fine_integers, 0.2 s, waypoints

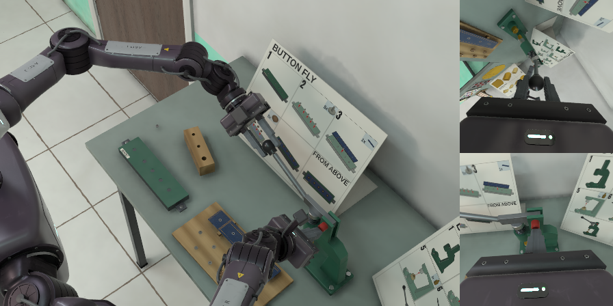R 643 -240 203, 81 14 -57, 17 -99 0, 0. L 651 -18 259, 17 -92 -35, 77 -10 63, 30. Base. Camera 165 -725 1388, 28 52 -80, 88 -47 0
64251,-23975,20342,-27093,-2307,-14081,0,65057,-1791,25860,17046,9538,-4359,2980,0,0,0

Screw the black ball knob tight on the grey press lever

64344,-23944,20343,-27084,-2307,-14096,37,65084,-1863,25874,18500,5544,-1363,2393,3,-8,0
